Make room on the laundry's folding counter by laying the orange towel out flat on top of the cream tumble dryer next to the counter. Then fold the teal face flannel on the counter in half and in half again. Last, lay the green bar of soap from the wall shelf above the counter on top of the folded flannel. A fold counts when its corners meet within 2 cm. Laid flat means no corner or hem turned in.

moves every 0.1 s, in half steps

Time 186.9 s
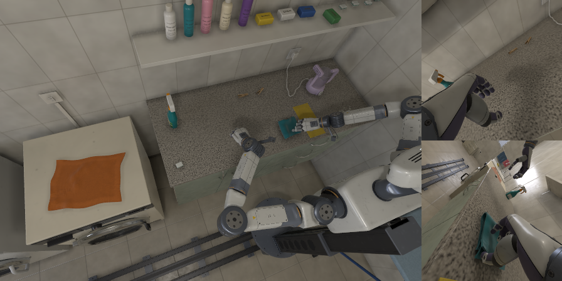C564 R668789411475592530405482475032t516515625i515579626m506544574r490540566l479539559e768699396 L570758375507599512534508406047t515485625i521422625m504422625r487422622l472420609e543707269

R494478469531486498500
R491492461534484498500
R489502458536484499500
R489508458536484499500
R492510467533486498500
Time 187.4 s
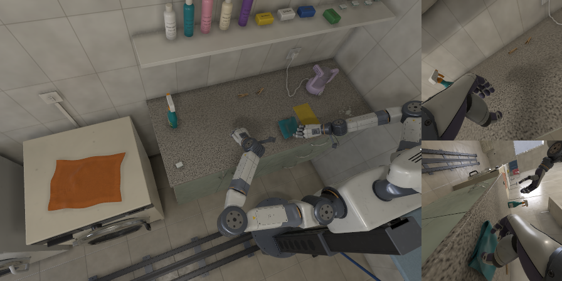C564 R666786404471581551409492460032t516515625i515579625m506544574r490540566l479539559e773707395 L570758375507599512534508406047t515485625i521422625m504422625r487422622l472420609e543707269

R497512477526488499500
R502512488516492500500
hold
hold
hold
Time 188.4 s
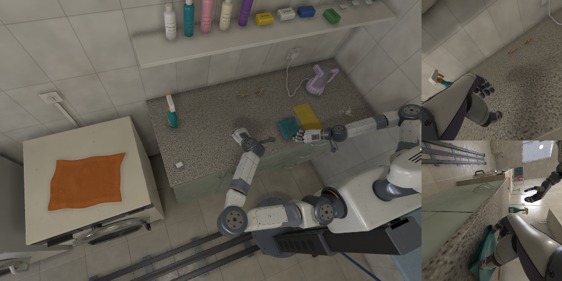C564 R666788401468575559411498455049t512498625i515579625m506544574r490540566l479539559e774712394 L570758375507599512534509406047t515485625i521422625m504422625r487422622l472420609e543707269

hold
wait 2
Rt500499500
hold
hold
Ri505512500
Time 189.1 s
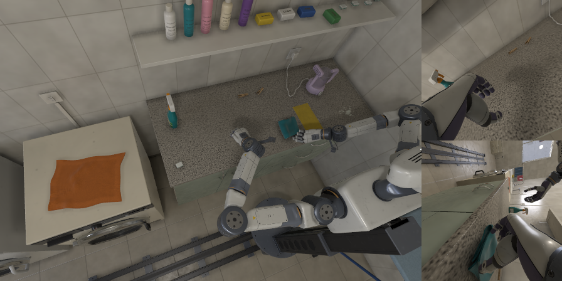C564 R666788401468575559411498454054t511493624i515579625m506544574r490540566l479539559e774712394 L570758375507599512534509406047t515485625i521422625m504422625r487422622l472420609e543707269

Ri505506501
Ri504505501
Ri502501501
hold
Ri500503500
Ri500503500
hold
Ri500502500
Ri500502500
hold
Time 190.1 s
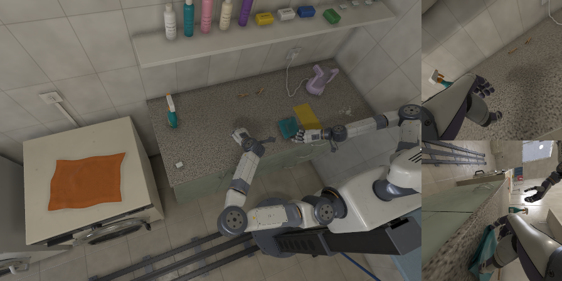C564 R666788401468575558411498454060t511493624i521593626m506544574r490540566l479539559e774712394 L570758375507599512534509406047t515485625i521422625m504422625r487422622l472420609e543707269

Ri500502500
hold
R500502500502500500500i500502500
R500504500504502502500
R500506502506504503500i500502500
R500508502505504505500i500502500
R500508502505504505500
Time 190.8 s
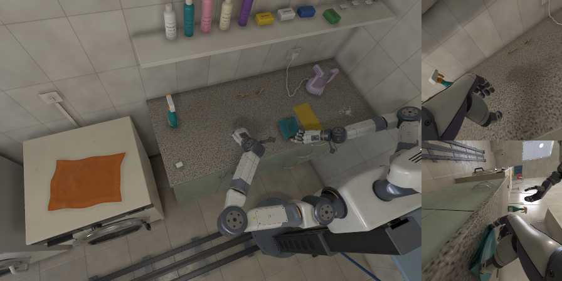C564 R666789401468572561410498456062t511493624i521595626m506544574r490540566l479539559e775716394 L570758375507599512534509406047t515485625i521422625m504422625r487422622l472420609e543707269

R500508502503504504500i500502500
R500508502503504504500i500502500
R498508502503504504500i500502500
R500508502505502505500i500503500
R500506502505502505500i500503499
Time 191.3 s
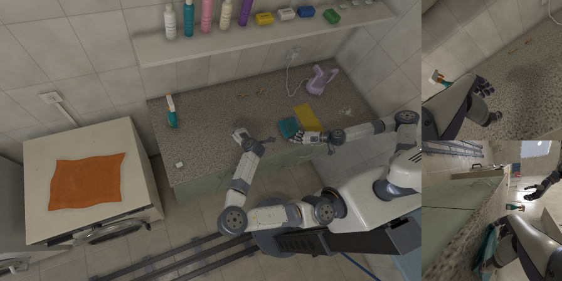C564 R666791402467569565409495458064t511493624i521600626m506544574r490540566l479539559e776722392 L570758375507599512534509406047t515485625i521422625m504422625r487422622l472420609e543707269

R500508502505504505500i500504499
R500508502505504505500i500504499
R500508502505504505500
R500508502503504504500
R498506502504502502500
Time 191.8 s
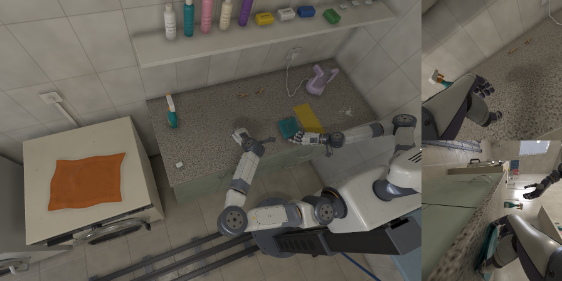C564 R666793402467565568408494461066t511493624i521604625m506544574r490540566l479539559e778727390 L570758375507599512534509406047t515485625i521422625m504422625r487422622l472420609e543707269

hold
R500500500
hold
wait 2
R498502504500500498500
R495504509501502496500
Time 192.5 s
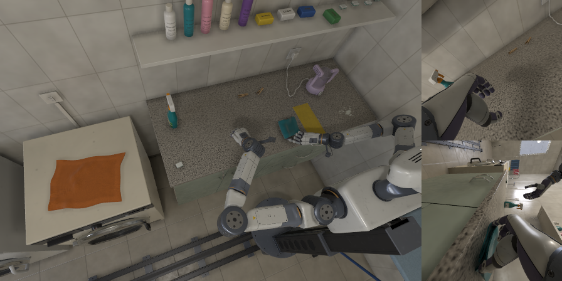C564 R665793403467564569408495461066t511493624i521605625m506544574r490540566l479539559e778728390 L570758375507599512534509406047t515485625i521422625m504422625r487422622l472420609e543707269

R492506513503502494500
R494506513503502494500
R496506512
R497506510
R497506508500500502500
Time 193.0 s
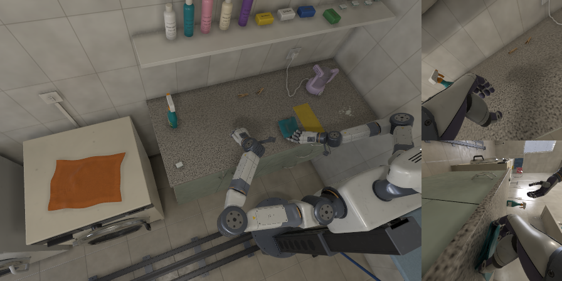C564 R664794406470564570408498462066t511493624i521605625m506544574r490540566l479539559e775727392 L570758375507599512534509406047t515485625i521422625m504422625r487422622l472420609e543707269

R497506508498500504500
R499508506497500506500
R499508504497500506500
hold
hold
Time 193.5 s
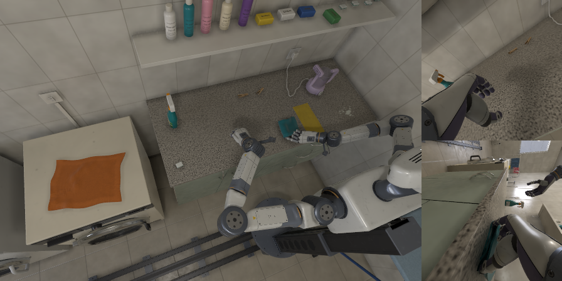C564 R664795406467564569408494462067t510493624i520605624m506544574r490540566l479539559e776730390 L570758375507599512534509406047t515485625i521422625m504422625r487422622l472420609e543706269

hold
Rt503509500
Rt504515501
R500502502t504515501
Rt504513500
hold
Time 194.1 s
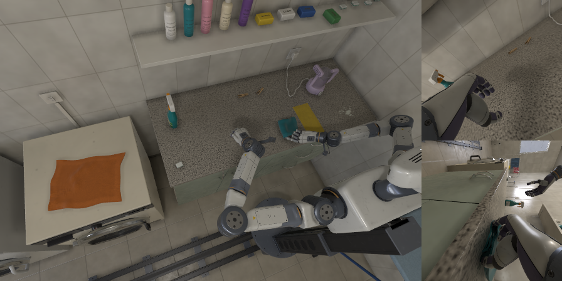C564 R664795407467564569408494462051t512508624i520605624m506544574r490540566l479539559e776730390 L570758375507599512534509406047t515485625i521422625m504422625r487422622l472420609e543707269

hold
hold
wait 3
R498500500503502494500
R498496498504504488500
R496492498506506485500
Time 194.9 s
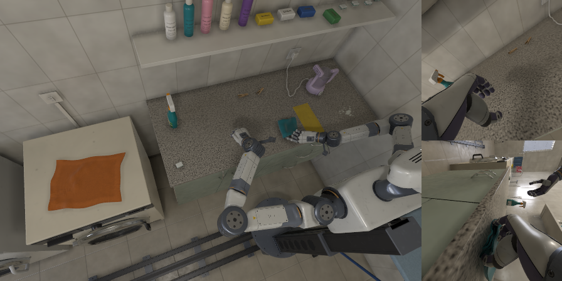C564 R664795406471564571407498463048t514512624i520605624m506544574r490540566l479539559e775729392 L570758375507599512534509406047t515485625i521422625m504422625r487422622l472420609e543707269

R497492496506506483500
R497492496506506483500
R498494498506504485500
R500496498503504490500
R502498498
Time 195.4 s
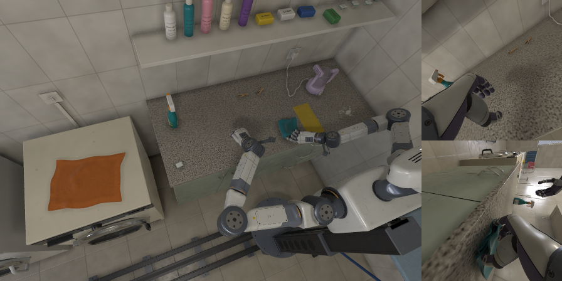C564 R664793406481564574406510467048t514512624i520605624m506544574r490540566l479539559e768724396 L570758375507599512534509406047t515485625i521422625m504422625r487422622l472420609e543707269

R505494491500500500500
R510490483499496504500
R513488477497496506500
R513490479497496506500
R508492485e513492496
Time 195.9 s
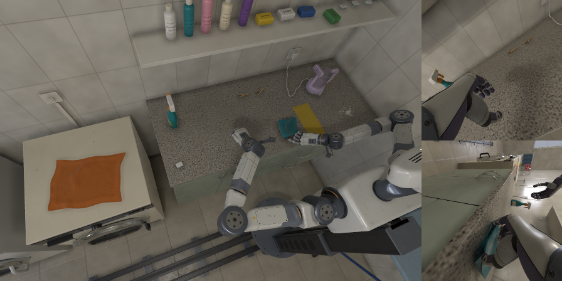C564 R666791402477564573407506465047t514512624i521605625m506544574r490540566l479539559e772724394 L570758375507599512534509406047t515485625i521422625m504422625r487422622l472420609e543707269

R503496494500498502500
hold
hold
hold
R502498500495504505500t500510500i494490501
R504496501490510513500
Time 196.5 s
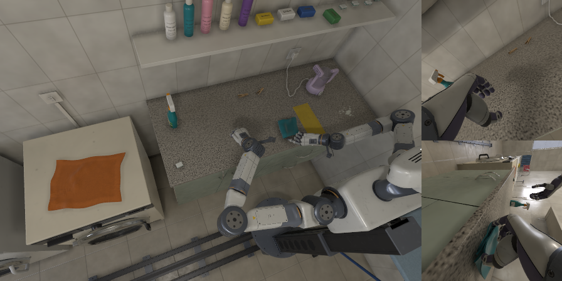C564 R666791401476564573406505465045t514514624i520603625m506544574r490540566l479539559e773723394 L570758375507599512534509406047t515485625i521422625m504422625r487422622l472420609e543706269

R506494501485516520500t501510500i496485500
R506490499481520526500t501508500i499489500
R506490499480522528500i500489500
R506490499480522528500t500499500i500488500
R506490501480522528500t499500500i500489500
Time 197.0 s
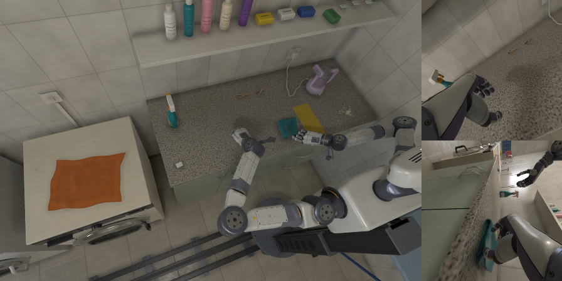C564 R667789401474570567403482481023t515525624i515583626m506544574r490540566l479539559e780731388 L570758375507599512534509406047t515485625i521422625m504422625r487422622l472420609e543707269

R508490501478522527500t500501500i500488500
R508490501480522528500t500502500i500488500
R506492501480522528500t500503500i499495500
R503496504480522528500i500494500
R505500507480522528500t501507498i501493498r500500499e511524479
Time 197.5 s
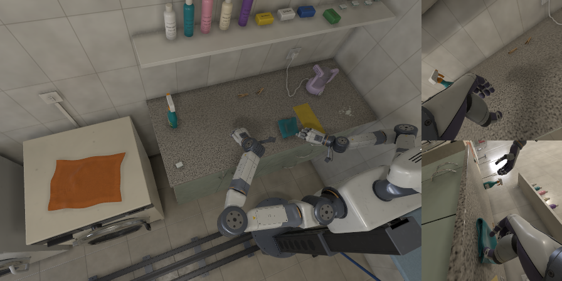C564 R669787401469574559409459503015t515527624i515570626m506543574r490540566l479539559e785738381 L570758375507599512534509406047t515485625i521422625m504422625r487422622l472420609e543707269

R505504509480522528500t500499500i500498500r499500500
R505504509480522528500t501507499i501491498m500500499r500500499l500500499
R503504510480522528500t499496501i499502501m500500501r500500501l501500500
R503504508480522528500t500505499i500494499m500500499r500500499l500500499
R503504508480522528500t500496501i499504501m500500501r500500501l500500501
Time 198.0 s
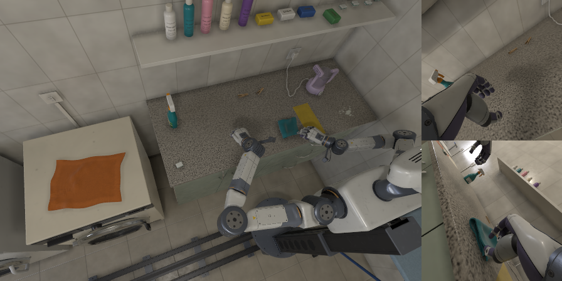C564 R669788403462576553423442527009t515530624i516564625m506543574r490540566l479539559e787744376 L570758375507599512534509406047t515485625i521422625m504422625r487422622l472420609e543706269

R503506508478522527500
R503508510480522528500
R503510508481522526500
R501512506483518522500
R499512506488514517500
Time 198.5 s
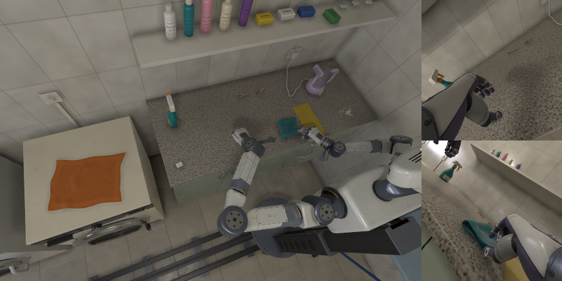C564 R670790405454575548443434549012t515527625i515566626m506543574r490540566l478539560e787751372 L570758375507599512534509406047t515485625i521422625m504422625r487422622l472420609e543706269

R499508504
hold
R500500500500500500500
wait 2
R493504507e493498509
R488506517
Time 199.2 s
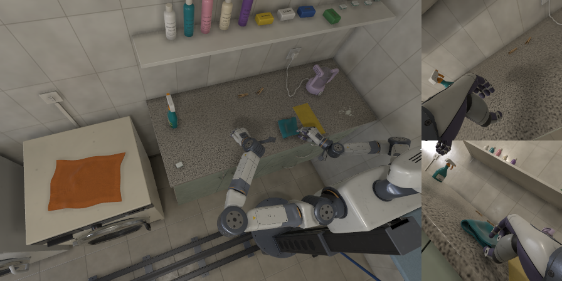C564 R669791406453574547447433553013t515527625i515566626m506543574r490540566l478539560e786752371 L570758375507599512534509406047t515485625i521422625m504422625r487422622l472420609e543706269

R485506524
R487504525
R492500517
hold
hold
hold
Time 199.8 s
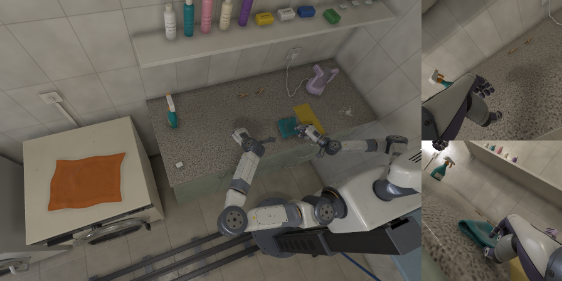C564 R667792410453574548447433553013t515527625i515566626m506543574r490540566l478539560e784753373 L570758375507599512534509406047t515485625i521422625m504422625r487422622l472420609e543706269

R500500498t499506500i500495500
hold
R502498498i500494500
R502496496t500506500i500494500
Ri501494500
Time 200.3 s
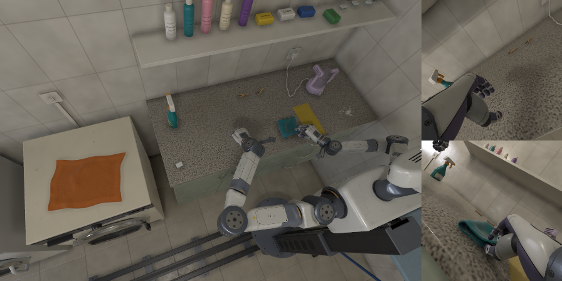C564 R667791409453574548447433553002t515534625i516559626m506543574r490540566l478539560e784752373 L570758375507599512534509406047t515485625i521422625m504422625r487422622l472420609e543706269

R502498498t501505500i501494500
R502498500t500506500i501493500
Rt500506500i501492499
Rt500507499i501492498
Rt500510499i501495499
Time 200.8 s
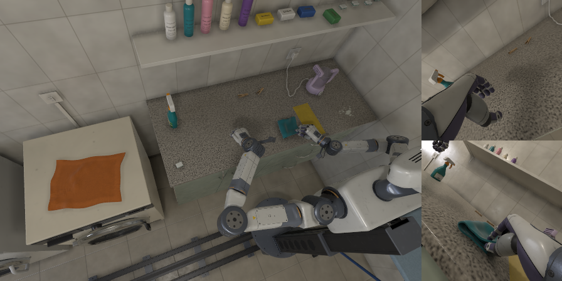C564 R667791409453574548447433553000t515537626i516556627m506543574r490540566l478539560e784752373 L570758375507599512534509406047t515485625i521422625m504422625r487422622l472420609e543706269

Rt501512496i502488496r500500499l501500499
Rt502524490i504476490m500500497r500500497l501500498
Rt504534483i507463482l501500497
Rt504537482i507462480m500500497r500500497
Rm500500497r500500497l501500497
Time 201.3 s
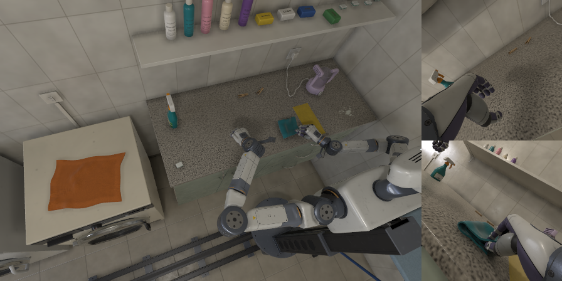C564 R667791409453574548447433553000t515538626i516555627m506543571r490540563l479539557e784752373 L570758375507599512534509406047t515485625i521422625m504422625r487422622l472420609e543706269

Rm501500497r500500497
Rm501500497r500500497l501500498
Rm500500497r500500497l500500498
R498494498m500500497l500500498
R497482496m500500497r500501497l500500498
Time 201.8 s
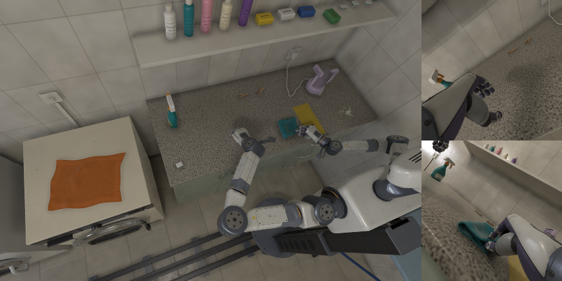C564 R667790409453574548447433553000t515539626i516555627m506544566r490540559l479539553e784752373 L570758375507599512534508406047t515485625i521422625m504422625r487422622l472420609e543706269

R493472493m500500497l500501498
R489468493
R483472492m500501498r499501499
R477474493l500501499
R480482495m500501499r499501499
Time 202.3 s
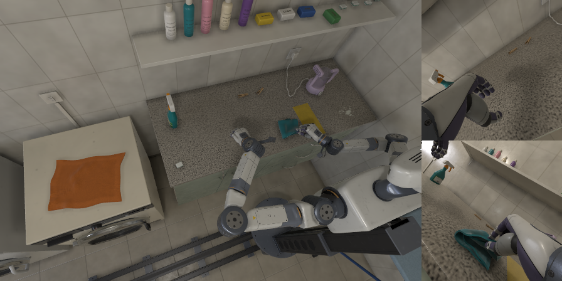C564 R664783407453574548447433553000t515539626i516555627m507544563r490541557l479541551e783752375 L570758375507599512534509406047t515485625i521422625m504422625r487422622l472420609e543706269

R488490498r500502499l500501499
hold
Rl500501500
hold
hold
R502508500
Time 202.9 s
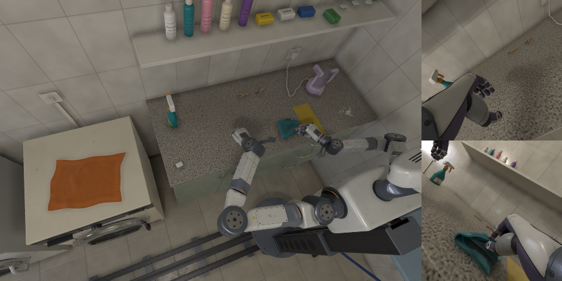C564 R663783407453574548447433553000t515539626i516555627m506545563r490543556l478542551e781752376 L570758375507599512534509406047t515485625i521422625m504422625r487422622l472420609e543706269

R504518501e500502498
R504524501e500504498
R504524501
R504522501
R504520499
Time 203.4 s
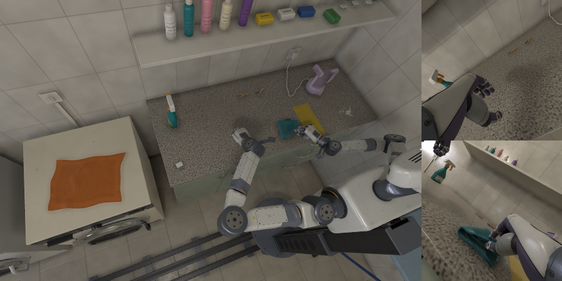C564 R664788407453574547447433553000t515539626i516555627m506545563r490543556l478542551e782753375 L570758375507599512534508406047t515485625i521422625m504422625r487422622l472420609e543707269

R502514500
hold
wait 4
R500498500
hold
hold
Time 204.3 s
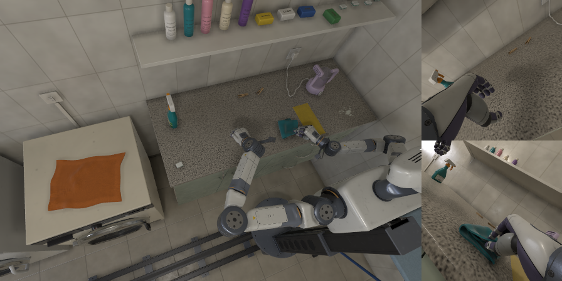C564 R664789407453574548447433553000t515539626i516555627m506545563r490543556l478542551e782754375 L570758375507599512534509406047t515485625i521422625m504422625r487422622l472420609e543707269

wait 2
Rt504536482
Rt503527488i505472487m500500502r500499502l500499501
Rt501509496i502491496m500499507r500497504l501499502
Rt500496499i499505499m500500508r500498508l501498507
Rt500494499i499506499m500500506r500499507
Rt500493499i499505498m500500505r500500505l500499505
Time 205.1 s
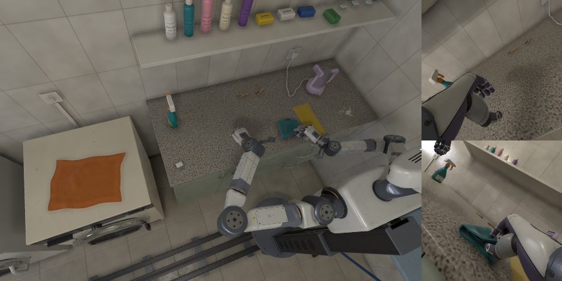C564 R664789407453574548447433553002t515535624i516560626m506544571r490540564l479540557e782754375 L570758375507599512534509406047t515485625i521422625m504422625r487422622l472420609e543707269

Rt500494499i499504498m500499504l500499503
Rt500498500i500501500r500500502
Rt500501500r500500501
R500498500i500499501
hold
R500496500
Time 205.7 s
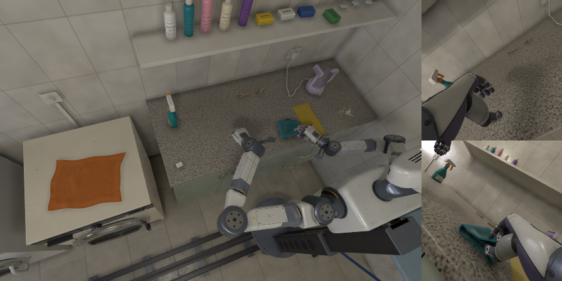C564 R664789407453574547447433553005t515533624i516561625m507543575r490540566l479539560e782754375 L570758375507599512534509406047t515485625i521422625m504422625r487422622l472420609e543707269

R500496500
R498496500
Rt500504499i501495499m500500499r500500499l500500499
Rt500508498i501491498m500500497r500500497l501500497
Rt501510497i502490497
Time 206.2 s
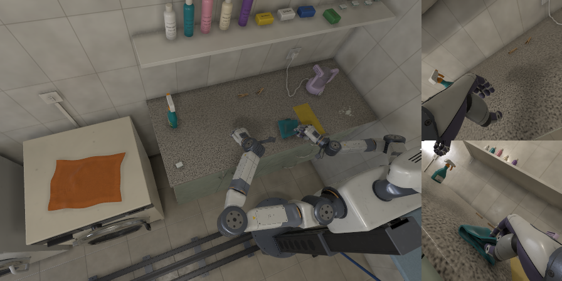C564 R664788407453575548447433553000t515535623i516557625m507543574r490540565l479539559e782754375 L570758375507599512534509406047t515485625i521422625m504422625r487422622l472420609e543707269

Rt501507498i501494498m500500497r500500497l501501497
Rt500504499i500497499m500500497r500500497l501501497
Rt500502500i500499500m500500497
Rt500501500i500499500
Rt500497500i500503500m500500501r500500502l500500502
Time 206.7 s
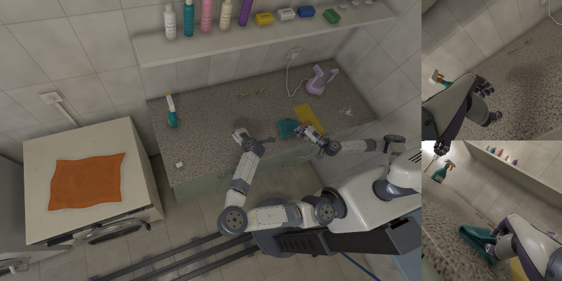C564 R664788407453574548447433553000t515536624i516557625m507544569r490540561l479540555e782754375 L570758375507599512534509406047t515485625i521422625m504422625r487422622l472420609e543707269

Rt500493500i499508500m500500502l500499502
Rt500491501i499509501
Rm500500502r500500502l500500502
Rm500500502r500500502l500500502
Rt500499500i500501500m500500502
Rm499500502r500500502l500500502
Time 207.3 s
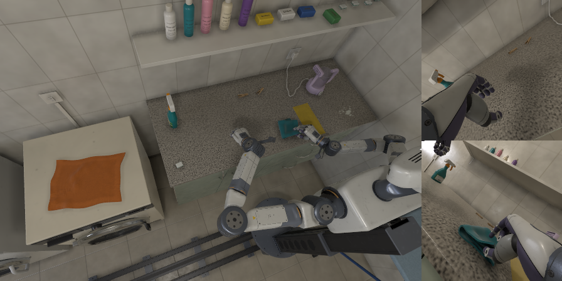C564 R664788407453574548447433553013t515527624i515567626m507544573r490540565l479539559e782754375 L570758375507599512534509406047t515485625i521422625m504422625r487422622l472420609e543707269

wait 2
Rm500500501
R498500500
hold
R498500502
R498500502
hold
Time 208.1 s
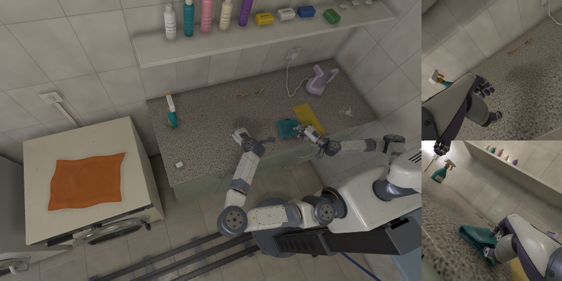C564 R663788407453575548447433553013t515527624i515567626m506543574r490540566l479539560e781754375 L570758375507599512534509406047t515485625i521422625m504422625r487422622l472420609e543707269

hold
hold
R498506504
R497512506
R497516506
R500516500
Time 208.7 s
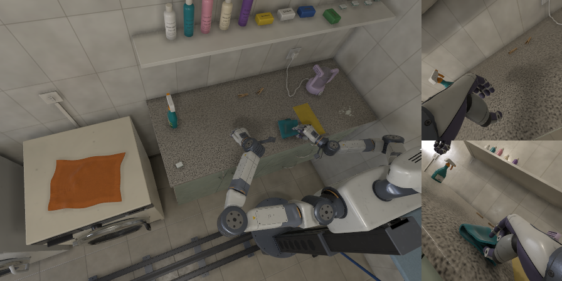C564 R663790408453574548447433553013t515527624i515567626m506543574r490540566l479539560e780755375 L570758375507599512534508406047t515485625i521422625m504422625r487422622l472420609e543707269

R503514494
R505510489
R508506485
R508502485
R505500491
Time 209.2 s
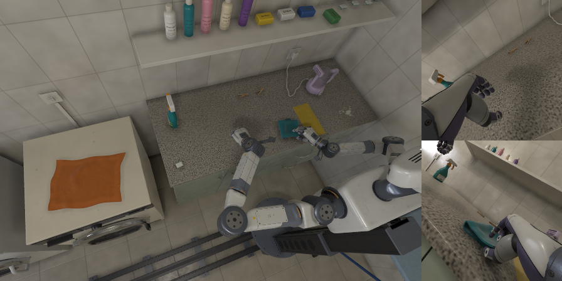C564 R664792406453574548447433553013t515527624i515567626m506543574r490540566l479539560e781756373 L570758375507599512534509406047t515485625i521422625m504422625r487422622l472420609e543707269

hold
hold
hold
R500500502t500505500i500494500
R499500504
R500498502i500494500
